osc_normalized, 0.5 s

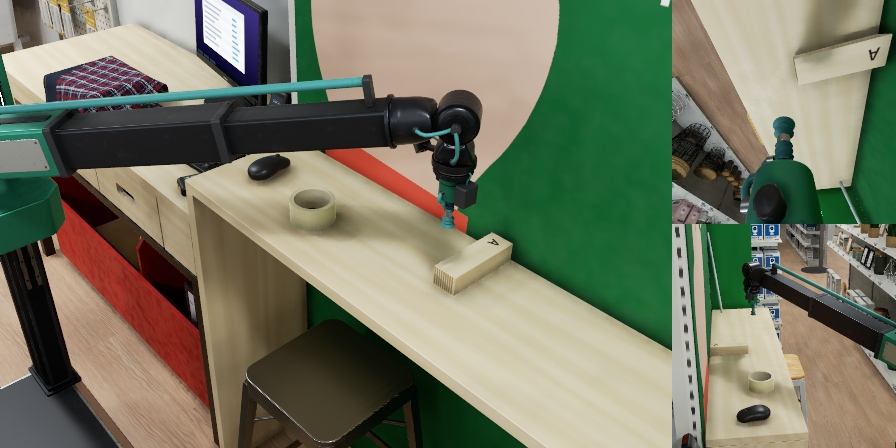R 853 586 163, 0 0 -100, 0 100 0, 40. Camera 1497 -211 846, -63 54 -56, 65 76 0

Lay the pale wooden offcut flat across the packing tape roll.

[-0.095, 0.539, -0.309, 0.000, 0.000, 0.000, -1.00]
